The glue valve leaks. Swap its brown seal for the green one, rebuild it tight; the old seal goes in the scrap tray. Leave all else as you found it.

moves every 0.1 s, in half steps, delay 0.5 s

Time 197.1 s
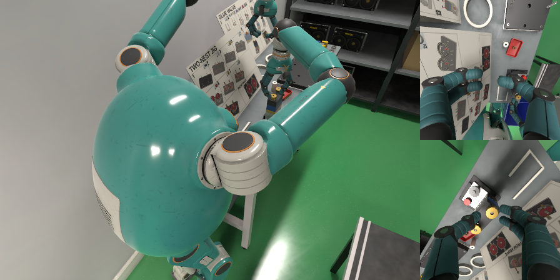C545 R554654470500600500405500470032t500475646i512524647m488524647e574601397 L548626526500600500586500449023t500521629i512481630m488481630e478573502

R500510500500428500500
R500504500500470500500
hold
hold
R500498500500502500500t500503500i500497500m500497500
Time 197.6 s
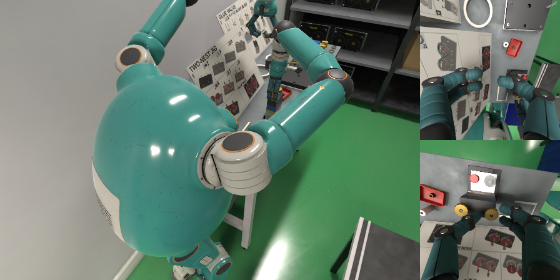C545 R554656470500600500477500403032t500475646i512524647m488524647e573602397 L548626526500600500586500449023t500521629i512481630m488481630e478573502

R500498500500504500500t500506500i500495500m500495500
R500500500500504500500i500495500m500495500
R500500500500506500500t500505500i500495500m500495500
R500500500500516500500t500503499i500498499m500498499
R500500500500530500500t500511496i500492498m500492498
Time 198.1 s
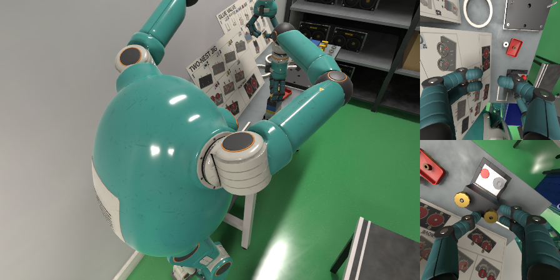C545 R554657470500600500509500400032t500475646i512524647m488524647e573603397 L548626526500600500586500449023t500521629i512481630m488481630e478573502

R500500500499564502500t500514494i500490496m500489496
R503500499499596502500t500508497i500495499m500494498
R503500499498610499500t500508497m500493498e501494498
R503500499498614499500t500509496i500495498m500492497
R501500498497616501500t500510496i500493497m500490497
